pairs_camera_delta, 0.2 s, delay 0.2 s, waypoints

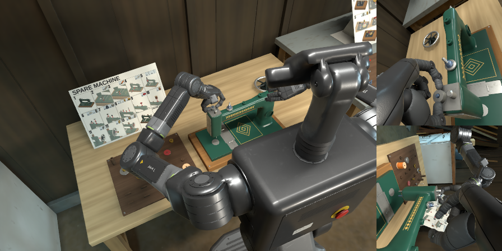R 321 -110 1073, -48 11 87, -79 37 -48, 10, tips 15 29 124, 15 64 125, 6 43 75, -10 40 66, -22 39 59. L 99 -67 1117, 9 66 75, -70 58 -43, 7, tips 11 -31 107, 25 -62 108, 6 -45 70, -9 -41 63, -21 -40 57. Base. Camera 1036, -8 -66 -75

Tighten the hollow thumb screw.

R: position x=+0 y=+0 z=+0 rotation rx=-0.3 ry=+0.4 rz=-0.3 grip=+1 thumb thumb_x=+0 thumb_y=+0 thumb_z=+0 index index_x=-1 index_y=+1 index_z=+1 middle middle_x=+0 middle_y=+0 middle_z=+0 ring ring_x=+0 ring_y=+1 ring_z=-1 little little_x=+0 little_y=+0 little_z=-1 | L: position x=+0 y=-1 z=+0 rotation rx=+0.0 ry=-0.2 rz=+0.2 grip=+6 thumb thumb_x=+7 thumb_y=+3 thumb_z=-1 index index_x=-6 index_y=-6 index_z=-1 middle middle_x=+0 middle_y=+0 middle_z=-1 ring ring_x=+0 ring_y=+0 ring_z=-1 little little_x=+0 little_y=+0 little_z=-1 | base forward=+0 left=+0 turn_left=+0.0
